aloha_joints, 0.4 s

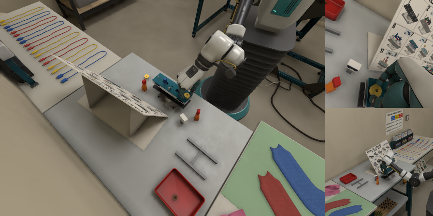R joints 59 -3 73 -22 -96 31, 663 -257 112, -4 5 -100, 80 -60 -7, 9, tips 15 30 124, 15 64 125, 7 44 67, -10 40 59, -21 40 54. Torso joints 249. Base. Camera 1043 -207 630, -46 -20 -87, -43 90 2
[1.022, -0.055, 1.267, -0.378, -1.676, 0.549, 0.10, 0.015, 0.030, 0.124, 0.015, 0.064, 0.125, 0.007, 0.044, 0.067, -0.010, 0.040, 0.059, -0.021, 0.040, 0.054, 0.249, 0.000, 0.000, 0.000]

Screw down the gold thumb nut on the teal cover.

[1.186, -0.122, 0.871, -0.673, -1.801, 1.193, 0.00, 0.015, 0.031, 0.124, 0.015, 0.062, 0.125, 0.007, 0.044, 0.066, -0.010, 0.040, 0.059, -0.021, 0.039, 0.053, 0.249, 0.000, 0.000, 0.000]
